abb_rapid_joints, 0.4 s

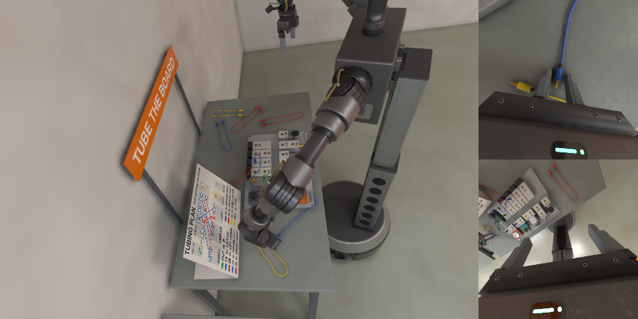R joints 130 13 -86 115 -83 41 -164, 381 -67 1402, 0 0 -100, 0 -100 0, 110. L joints 55 74 -117 72 -38 30 -20, 241 591 877, -16 -39 -91, -93 37 0, 27. Torso joints 939. Base. Camera -25 1034 2083, 39 -51 -77, -89 -41 -18
T_ROB_R: MoveAbsJ [130.4,12.8,-86.1,114.6,-83.4,40.9,-164.3], vmax, fine, tool0;
T_ROB_R: g_MoveTo 110.0;
T_ROB_L: MoveAbsJ [55.4,74.5,-117.1,72.5,-37.5,30.2,-20.2], vmax, fine, tool0;
T_ROB_L: g_MoveTo 26.6;
Set_torso [938.9];
Set_base [0.0,0.0,0.0];

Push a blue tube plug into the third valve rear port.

T_ROB_R: MoveAbsJ [130.4,12.9,-86.1,114.7,-83.4,40.9,-164.3], vmax, fine, tool0;
T_ROB_L: MoveAbsJ [55.3,79.3,-115.3,86.4,-33.7,9.9,-15.0], vmax, fine, tool0;
T_ROB_L: g_MoveTo 13.6;
